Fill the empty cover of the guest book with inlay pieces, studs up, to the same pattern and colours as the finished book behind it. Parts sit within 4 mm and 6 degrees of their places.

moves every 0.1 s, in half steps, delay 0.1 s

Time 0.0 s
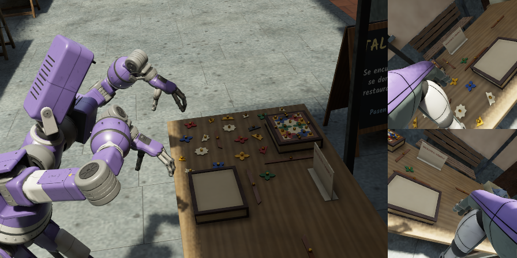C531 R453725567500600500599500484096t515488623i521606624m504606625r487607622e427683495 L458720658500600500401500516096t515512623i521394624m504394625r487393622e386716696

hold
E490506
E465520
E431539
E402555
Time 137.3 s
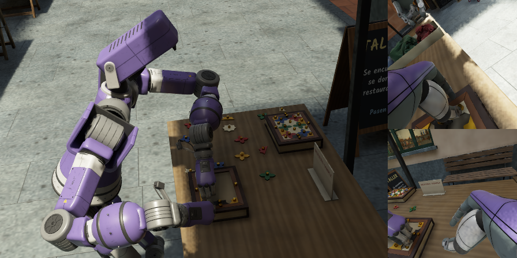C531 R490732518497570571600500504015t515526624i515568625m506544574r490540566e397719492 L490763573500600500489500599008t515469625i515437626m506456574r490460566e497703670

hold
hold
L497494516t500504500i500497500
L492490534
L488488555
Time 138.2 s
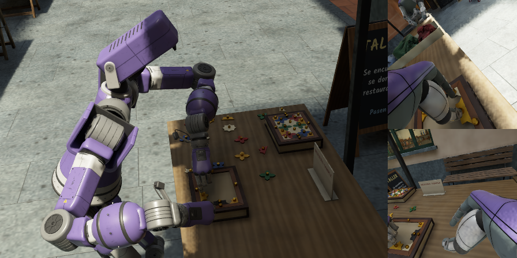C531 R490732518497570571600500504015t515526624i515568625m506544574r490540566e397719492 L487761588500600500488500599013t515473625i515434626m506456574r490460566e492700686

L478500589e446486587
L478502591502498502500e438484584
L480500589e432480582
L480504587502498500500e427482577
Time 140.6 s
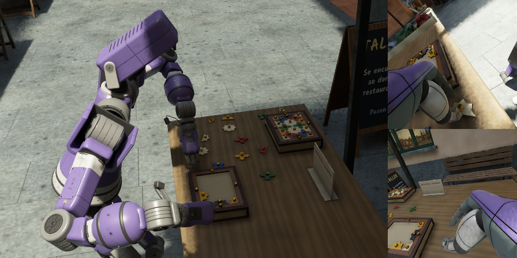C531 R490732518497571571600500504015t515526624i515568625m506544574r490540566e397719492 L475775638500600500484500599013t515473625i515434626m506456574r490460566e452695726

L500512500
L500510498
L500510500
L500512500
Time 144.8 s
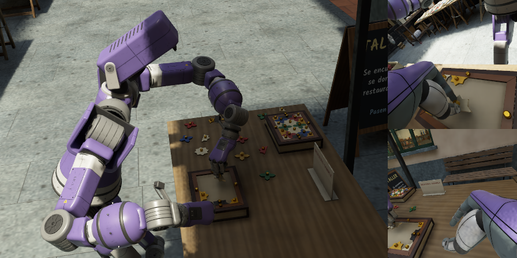C531 R490732518497571571600500504015t515526624i515568625m506544574r490540566e397719492 L505760600500600500561500579001t515465625i516443626m507455564r490457557e495695683

L535518452500522500500
L526526464500518498500
L518526477
L509522489t501491497i502509497m500500499r499500499
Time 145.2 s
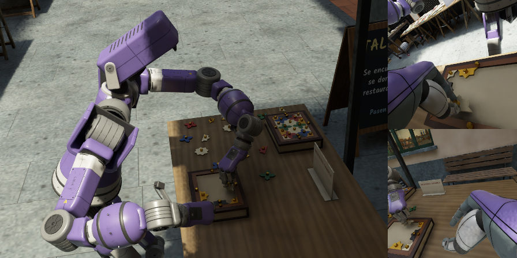C531 R490732518497571571600500504015t515526624i515568625m506544574r490540566e397719492 L513763590500600500574500567001t515464625i516443626m507455564r490457557e499699666

L502512496500500500500t501493498i501507498m500501500r499500500e501500486
Lt501494498i501506498m500501502r500501502e500494494
Lm500501503r500501503
L500502500m500501503
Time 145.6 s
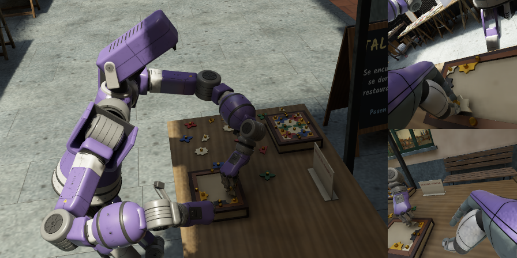C531 R490732518497571571600500504015t515526624i515568625m506544574r490540566e397719492 L514766589500600500575500566001t515465625i516442626m507455564r489457557e499700663

hold
Lm500500502r500501501
L502500500
hold
hold
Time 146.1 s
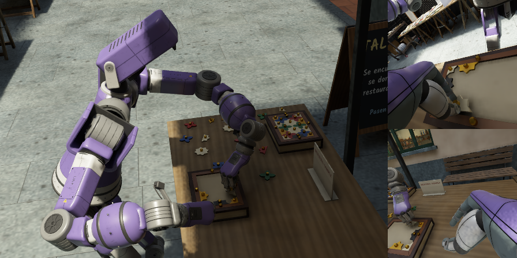C531 R490732518497570571600500504015t515526624i515568625m506544574r490540566e397719492 L514766589500600500575500566001t515465625i516442626m507456568r490459559e498700663

hold
L502500500500502500500
L504502502500506500500
L504504502
L502504500
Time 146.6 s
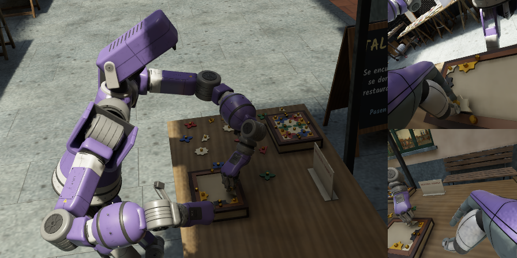C531 R490732518497570571600500504015t515526624i515568625m506544574r490540566e397719492 L515766589500600499576500565001t515465625i516442626m507456568r490459560e499700662

L502504500
L500504500
L500504500
L500504500
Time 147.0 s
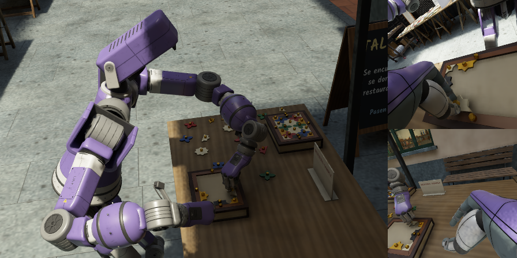C531 R490732518497570571600500504015t515526624i515568625m506544574r490540566e397719492 L515767589500600499577500564001t515465625i516442626m507456568r490459560e498701662

hold
L500502500
L500504500
hold
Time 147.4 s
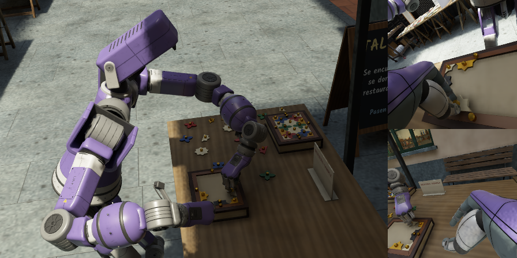C531 R490732518497570571600500504015t515526624i515568625m506544574r490540566e397719492 L515768589500600499577500564001t515465625i516442626m507456568r490459560e498701661

L502502500
hold
L500502500
hold
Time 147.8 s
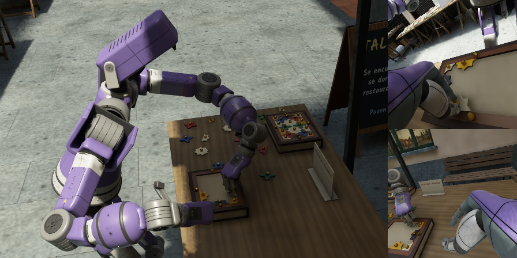C531 R490732518497570571600500504015t515526624i515568625m506544574r490540566e397719492 L515768589500600499577500564001t515465625i516442626m507456568r490459560e498701661

hold
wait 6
L500502502
hold
hold
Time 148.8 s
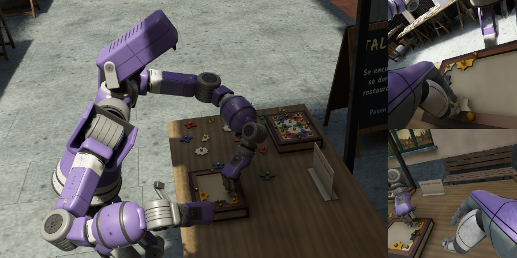C531 R490732518497570571600500504015t515526624i515568625m506544574r490540566e397719492 L515768589500600499577500564001t515465625i516442626m507456568r490459560e498702661

hold
Lt500496499i501504499
L500500502t500499500i500501500
Lt500501500i500499500
Lt500502500i500498500
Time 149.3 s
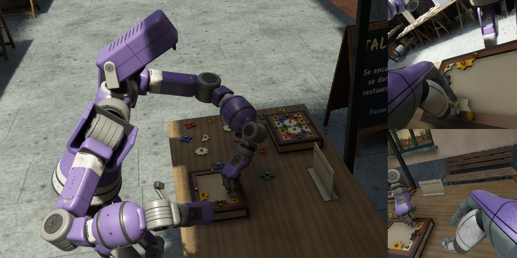C531 R490732518497570571600500504015t515526624i515568625m506544574r490540566e397719492 L515769589500600499577500564001t515465625i516442626m507456568r490459560e498702662

Lt500502500i500498500
Lt500503500i499497500
Lt500503500i499496500
Lt500503500
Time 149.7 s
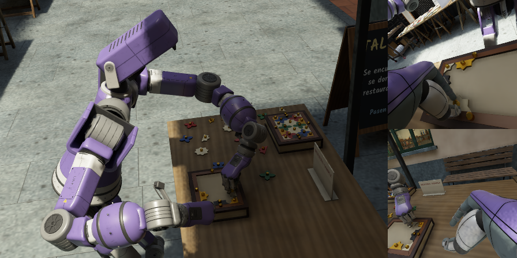C531 R490732518497570571600500504015t515526624i515568625m506544574r490540566e397719492 L515769590500600499577500564005t515468625i515439626m507456568r490459560e498702662

Lt501503500
Lt500501500
hold
L500498500
L500496500
L500492500m500500502r500500502
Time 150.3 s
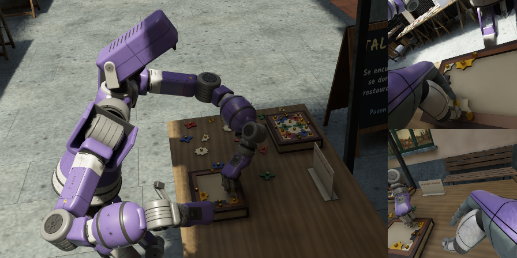C531 R490732518497570571600500504015t515526624i515568625m506544574r490540566e397719492 L515768589500600500577500564009t515470625i515437626m507456568r490459560e498702662

L500488500t500499500r500501504
L500486500r500501505
L500484500i500501500m499500502
L500484500r500500503
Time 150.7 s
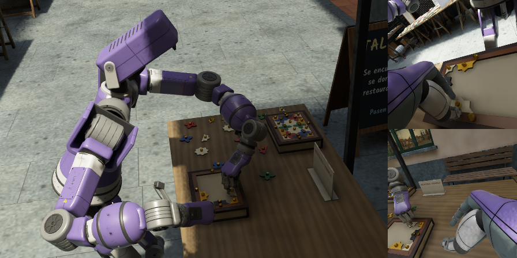C531 R490732518497570571600500504015t515526624i515568625m506544574r490540566e397719492 L515766589500600499577500564009t515470625i515436626m507456570r490460563e498700662

L500486500m500500502
L500492500m500500502
Lm500500502
Lm500500502
